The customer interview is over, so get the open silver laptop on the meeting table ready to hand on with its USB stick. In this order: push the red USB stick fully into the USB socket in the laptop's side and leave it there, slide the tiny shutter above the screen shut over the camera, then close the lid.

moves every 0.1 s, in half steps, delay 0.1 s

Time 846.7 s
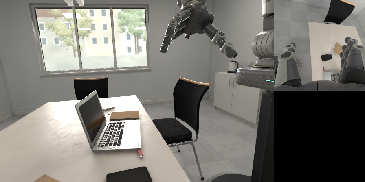C512 R543492357482567428403477502152t500408676i530590678m500590678r470590678e638393415

hold
R500504500
R500514500e500514500
R500526500e502530499
R500538500e500540500
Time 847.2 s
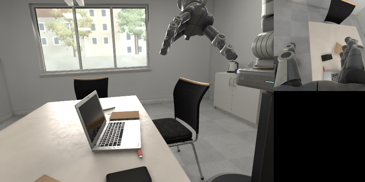C512 R543495357482567428403477502152t500408676i530590678m500590678r470590678e638394415

R500548500e496542501
R498552501e494542499
R500546500e497542499
R502542499e500542500
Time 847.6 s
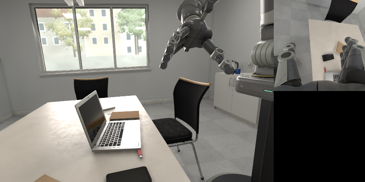C512 R543505357482567428403477502152t500408676i530590678m500590678r470590678e637403415

R501540502e501542502
R500538500e503540501
R500540500e500540500
R502538499e500540500
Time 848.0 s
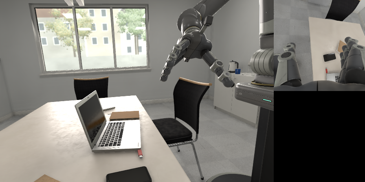C512 R543514357482567428403476502152t500408676i530590678m500590678r470590678e637412415

R500538500e500540500
R500538500e500540500
R500540500e500540500
R498534501e504540499
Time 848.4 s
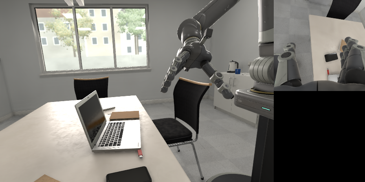C512 R543523357482567428403477502152t500408676i530590678m500590678r470590678e637421415

R500522500e507534500
Re506518501
hold
hold
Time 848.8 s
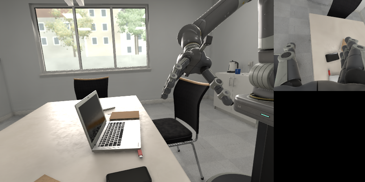C512 R543527357482567428403477502152t500408676i530590678m500590678r470590678e639428415

hold
hold
R483510526504508495500t500502500i500498500m500498500r500498500
R467518551507516488500t500505502i500498501m500498501r500498501
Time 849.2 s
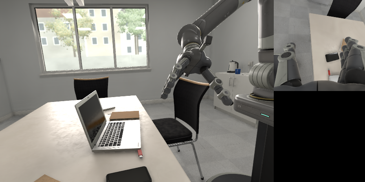C512 R543527357482567428403477502152t500408676i530590678m500590678r470590678e639428415

R452528573509524482500t500503500i500497500m500497500r500497500
R444536586513532477500t500508500i500492500m500492500r500492500
R441540588514540474500t500504501i500498500m500498500r500498500
R440544586515546476500t500511503i500495501m500495501r500495501
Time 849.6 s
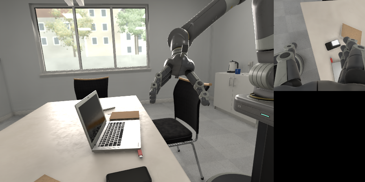C512 R532534375479576438403491522146t500415677i530583679m500583679r470583679e631429416

R443548587518548476500t500503499i500497499m500497499r500497499
R443548584516550477500t500507498i500490499m500490499r500490499
R441550581515554480500t500505497i500491499m500491499r500491499
R441554581517556482500t500506498i500497499m500497499r500497499
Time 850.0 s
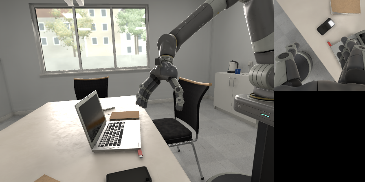C512 R519545394475586456417505556132t500422677i530576678m500576678r470576678e620432416

R442558579516558484500t500505499i500496500m500496500r500496500
R441560578517560489500t500502502i500496501m500496501r500496501
R442562575516558492500t500498500i500497500m500497500r500497500
R441564573516556494500t500501500i500498500m500498500r500498500
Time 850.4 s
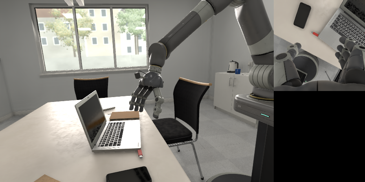C512 R506558412472593478450505586122t500426677i530571679m500571679r470571679e607437413

R441566571515556497500t500513501i500493501m500493501r500493501e429546456
R442568568513554498500t500502500i500499500m500499500r500499500e426554451
R440572564511546502500t500509500i500495500m500495500r500495500e426564461
R440576562511538505500t500496499i500503499m500503499r500503499e426568472
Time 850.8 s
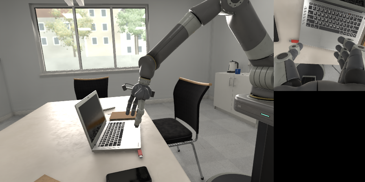C512 R493573429471596499489498599113t500431677i530567679m500567679r470567679e591447405

R450566548507522503500t500496499e438560491
R461550531504508502500
R478528517i500502500m500502500r500502500
R493510504
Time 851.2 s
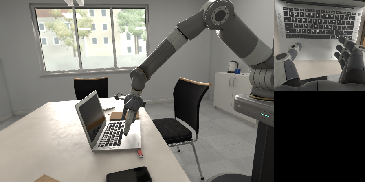C512 R483586439471595507503494600118t500428676i530570678m500570678r470569678e577461403

hold
hold
hold
R501512502
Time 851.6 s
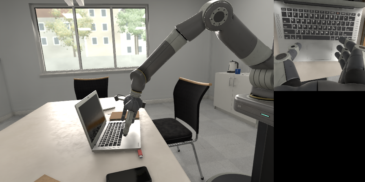C512 R482587439470595507503494600120t500428676i530570678m500570678r470570678e576462403

R501522504
R501524504
R499518503
R500514500
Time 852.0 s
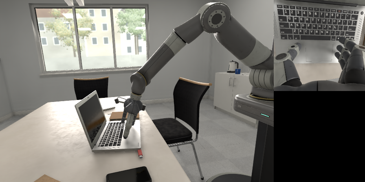C512 R482591439470595507503494600120t500428676i530570678m500570678r470570678e575463404

R500514500
R500518500
R500522500
R500526500
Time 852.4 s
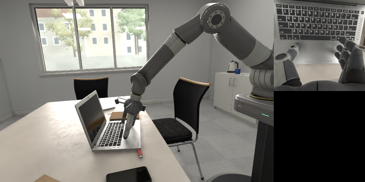C512 R482591440469595507503494600120t500427676i530570678m500570678r470570678e574464405

R502528499
hold
hold
Rr500500501
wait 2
R500530500t500501500
R502530499
R504528499
R510528501t500501501r500500502
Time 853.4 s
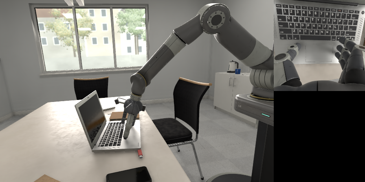C512 R482591439470595507503494600120t500427675i530570678m500570678r470571677e574464405

R518528502500498500500r500499502
R528528503
R532530505499496498500
R533530502499496498500t500503501
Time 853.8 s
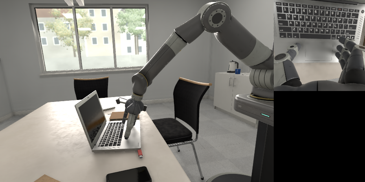C512 R484591440469595507502493600122t500425675i530570678m500570678r470573678e575463405

R533528502r500496501
R534528504499498498500t500504501r500494501
R529528504t500505502r500493501
R526528502499498498500r500497501
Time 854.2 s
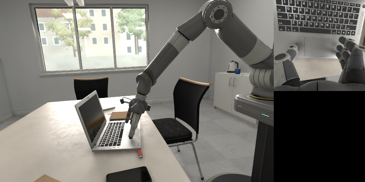C512 R489591440468595506500494600122t500425675i530570678m500570678r470575678e578459408

Rt500507501i500498500m500498500
Rt500509501i500496500m500496500r500496501
Rt500510501
R511528502501500497500t500509501
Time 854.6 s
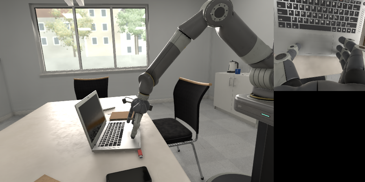C512 R491591440468594505499494600121t500426676i530570678m500570678r470575678e579458409

Rt500506501i500500501m500500501
R509528503t500504501i500501500m500501500
R509526503t500503501i500502500m500502500r500495501
R509516503t500502501
R508502504i500502500m500502500r500496501
R504484514500500500500t500502500r500497501
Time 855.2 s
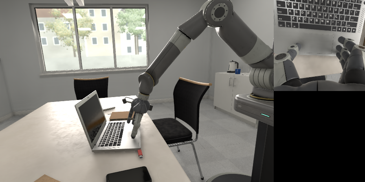C512 R492591441469595505499494600118t500427676i530568678m500568678r470575677e579458409

R499470527497500502500
R496470551492498503500t500499500i500501500m500501500r500498501
R499502498500500500500r500498500
hold
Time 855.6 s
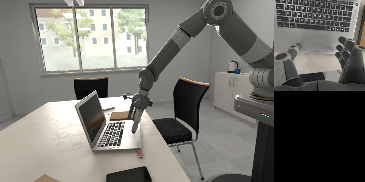C512 R492586447468595503499497600118t500429676i530570678m500570678r470572678e581455414

R502506477
hold
hold
R497496517497500502500
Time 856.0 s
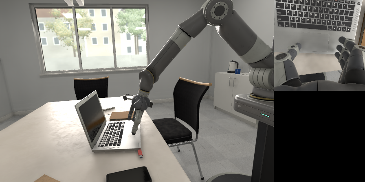C512 R492588444468595504499495600120t500427676i530570678m500570678r470570678e581456411

R495490547492500503500
R494486574489498505500
R491484580487498506500
R491486580487498506500
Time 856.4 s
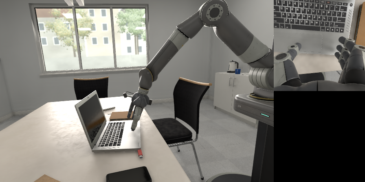C512 R491586453466594500499500600120t500427676i530570678m500570678r470570678e581456420

R493494572487498506500
R496506544
R499516513497500502500
R499522498
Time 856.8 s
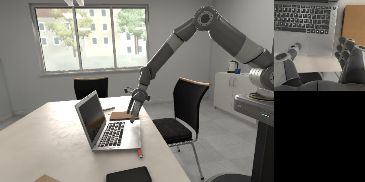C512 R490585467463593492497508600120t500427676i530570678m500570678r470570678e581458434

R500522500
R500518500
R501514497
R501508497
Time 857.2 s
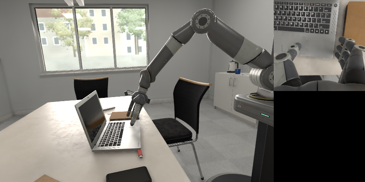C512 R490589467463592491497508600120t500427676i530570678m500570678r470570678e580460436

R501502494
R503500491500502500500
R506498487
R507500486500504500500
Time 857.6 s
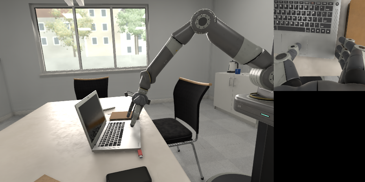C512 R490590466463592491498508600120t500427676i530570678m500570678r470571678e579460436

R508500483500506500500
R510502479500506500500r500496501
R512502478500508500500
R512502478499508498500r500492502
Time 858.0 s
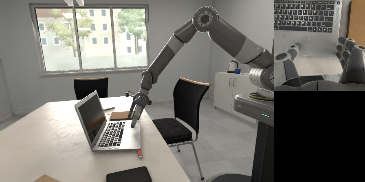C512 R491590463462592493501508600120t500427676i530570678m500570678r470575677e581458433

R512502478497508499500r500491502
R511502481497506499500r500490502
R509502482497504499500r500489502
R504504485499504498500r500489502
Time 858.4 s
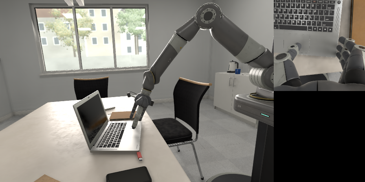C512 R494590460462592495506508600120t500427676i530570678m500570678r470576677e582456430

R502504489r500488502
R502502492498502501500
R501502494r500489502
Rr500489501
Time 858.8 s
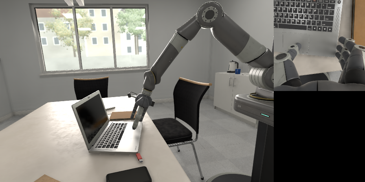C512 R495590458462592497508507599120t500427676i530570678m500570678r470572678e582455428

hold
hold
R499486498
R498470501496502498500t500504500i500497500m500497500r500495501
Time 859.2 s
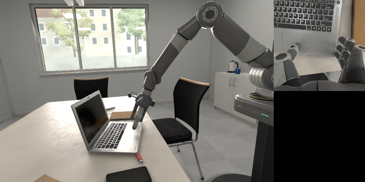C512 R495590458462592497508507599120t500427676i530570678m500570678r470569678e582455428

R494460509491512497500t500505500i500496500m500496500r500502500
R486458519484526494500t500508500i500492500m500492500
R481464525474538491500t500510500i500489500m500489500r500505499
R475472524468548488500t500510500i500489500m500489500
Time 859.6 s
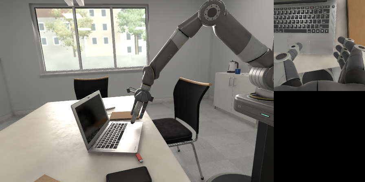C512 R494582460464593494519514597112t500431676i530566678m500566678r470566679e584454426

R473476528467552486500t500508500i500489500m500489500
R473476528465552487500t500506500i500489500m500489500
R473480528466552489500t500505500i500488500m500488500
R471486529468552488500t500506500i500488500m500488500
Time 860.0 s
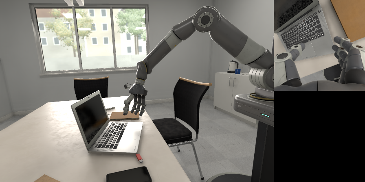C512 R488576465468593483556533576089t500441676i530553678m500553678r470569678e578460428

R466490528467552486500t500507500i500488500m500488500
R462494530465552487500t500507500i500488500m500488500
R460500534466552489500t500508500i500488500m500488500
R459504532466552489500t500511500i500492500m500492500
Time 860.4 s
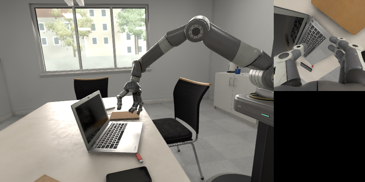C512 R482573470469591474581540543071t500446676i530540678m500540678r470569678e571469434

R458506531466552489500t500511500i500494500m500494500
R458506531469552490500t500512500i500494500m500494500
R465506526473544492500t500512500
R475504519479532495500t500513500
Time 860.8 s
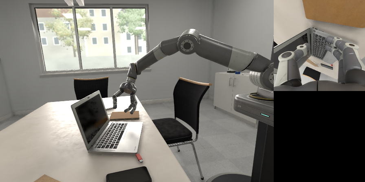C512 R471574478464586463593535491048t500458676i530529678m500529678r470569678e566482442

R487502513489518498500t500503499i500497499m500497499r500497500
R495500503t500510497i500493498m500493498r500490501
Rt500505500i500499500m500499500r500493500
Ri500501500m500501500r500488500
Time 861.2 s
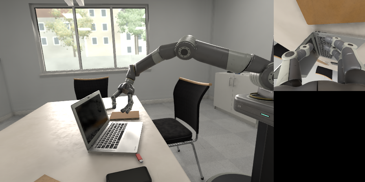C512 R468575481461583460592529473035t500467676i530525678m500525678r470568678e565487446

Rt500501501i500503501m500503501r500489500
Rr500488500
Rr500488500
Rr500488500
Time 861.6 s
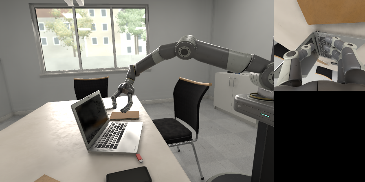C512 R467575481461583460591530473029t500472676i530525678m500525678r470553678e565487446

Rr500488500
Rr500488500
R499502498r500488500
R494520494r500488500
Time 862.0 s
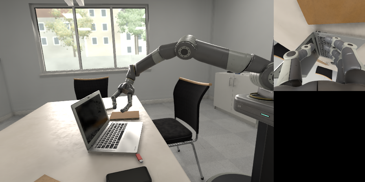C512 R467575481461583460591530473030t500472676i530525678m500525678r470539678e565487446

R486540490500502500500t500507498i500497499m500497499r500498499
R483552489t500500499i500501500m500501500r500494500
R487550492t500499500i500501500m500501500
R494538494
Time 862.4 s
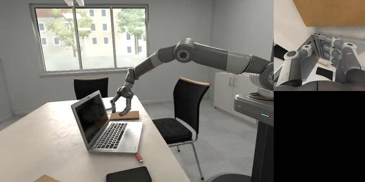C512 R465583479461583460591530472026t500475675i530524678m500524678r470530678e563492446

R499524498
R500510500
R501504502
R501500509
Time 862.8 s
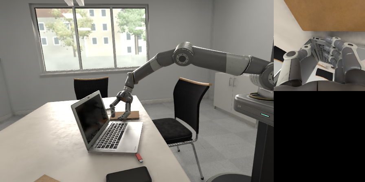C512 R464588478461583461591530472029t500473675i530525678m500525678r470526678e562495446

R502500518
R503500529
R505500535
R505498535
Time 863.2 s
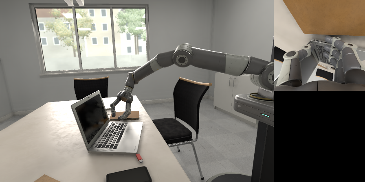C512 R465589482461583461591530472030t500473676i530525678m500525678r470526678e562497449

R506500537
R504500531
R504500524
hold
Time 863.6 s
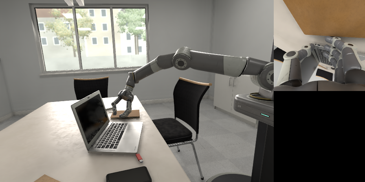C512 R465589489461583461591530472030t500473676i530526678m500525678r470526678e563501455

R501498504
R501478497i500499500
R506458494
R522450486506504494500
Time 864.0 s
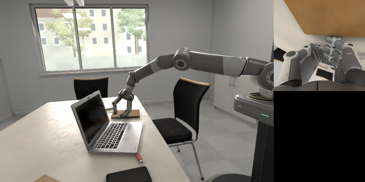C512 R466588491461583461591530472030t500473676i530526678m500525678r470526678e564501455

R541456482513510487500
R553460479516514484500i500501500
R560466479517514482500
R562470478517514479500
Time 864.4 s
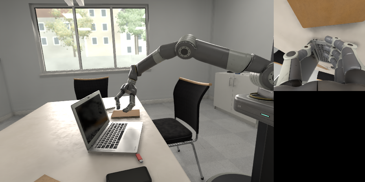C512 R474577488464588470591526468030t500472676i530525678m500525678r470525678e565484443

R560470479518514481500
R553474482515512483500
R542480487510510486500
R522492493506506491500
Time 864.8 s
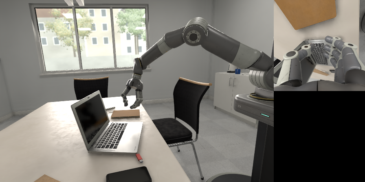C512 R487571484473595484590519461030t500472676i530526678m500525678r470526678e569471428

hold
hold
hold
Rr500501500
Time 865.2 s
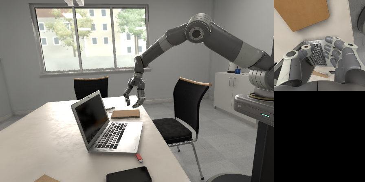C512 R490570483476596487590517459030t500472676i530526678m500525678r470526678e570469424

Rt500490504i500513503m500509503r500514503
Rt500469507i500545504m500530506r500539506
Rt500449504i500578492m500549503r500571495
R500498500t500445497i500581477m500550498r500574483
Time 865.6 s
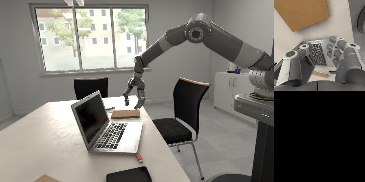C512 R490570483476596487590517459064t500456681i530553683m500543683r470550684e570469424

Rt500461494m500538494
Rt500480495
Rt500489496i500510492r500516489
Ri500505496r500513490
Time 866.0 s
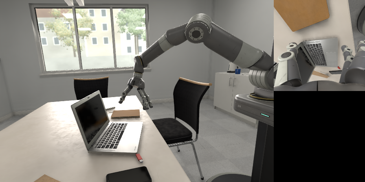C512 R490570483476596487590517459152t500411678i530620660m500589679r470613666e570469424

R501500497500496500500t500501499m500496500
R504502488501480497500t500504499i500502499
R506502477499460496500t500508500m500492500
R510500464500442493500t500511499m500489499
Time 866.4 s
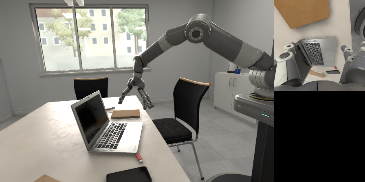C512 R490570482478597486593516466152t500411677i530625657m500586679r470623659e570469425

R512500456499430491500t500510500m500489500
R513502451499426491500t500509500m500489500
R513504451501424490500t500507500m500488500
R513502451501424490500t500506500m500489500
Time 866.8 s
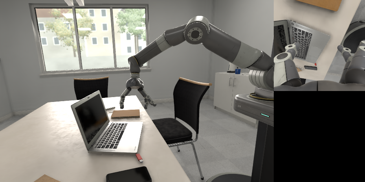C512 R493570471495598478597510523125t500424676i530625657m500572678r470623659e570470428

R512502449499424488500t500506500m500489500
R512504449499424488500t500507499m500489500
R512504449498424489500t500508499m500489500
R512504449498424489500t500509500m500488500
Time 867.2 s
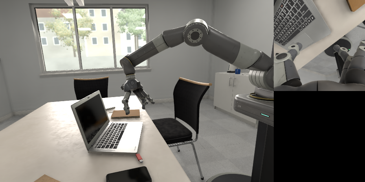C512 R496571460515597482568503574104t500431676i530625657m500558678r470623659e568473427

R510504450501426490500t500509500m500488497
R508506444500426493500t500509500m500488492
R508506440501424497500t500509500m500488486
R508510430500426507500t500509500m500488485
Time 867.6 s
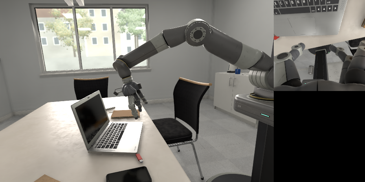C512 R499572448528596495515501599078t500440676i530625657m500542673r470623659e567474421

R505514417497428517500t500509500m500490490
R504516413497428521500t500511494m500490495
R501520412496428522500t500512490
R500520413496428522500t500512485
